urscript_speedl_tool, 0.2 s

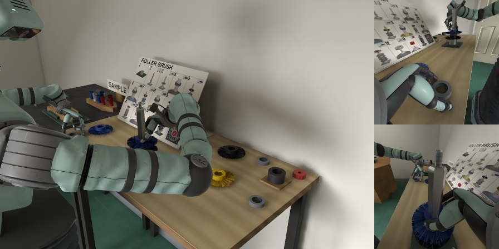R -147 441 920, -62 77 -15, -23 0 97, 25, tips 14 14 105, 13 65 105, 6 38 53. L -452 525 1127, 3 76 -64, -100 0 -6, 42, tips 13 -2 104, 13 -76 105, 5 -37 62. Base. Camera 537, 0 39 92, 100 0 0

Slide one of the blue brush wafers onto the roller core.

speedl(in_tool([-0.002, 0.001, 0.002, 0.00, 0.00, 0.00]), a=5) # right
rq_move(184) # right
set_thumb([0.000, -0.039, 0.005]) # right
set_index([-0.002, 0.032, 0.005]) # right
set_middle([0.000, 0.000, 0.000]) # right
speedl(in_tool([0.000, -0.006, -0.001, 0.00, 0.00, 0.00]), a=5) # left
rq_move(147) # left
set_thumb([0.000, -0.019, 0.000]) # left
set_index([0.000, 0.019, 0.000]) # left
set_middle([0.000, 0.000, 0.000]) # left
set_base([0.000, 0.000, 0.00])
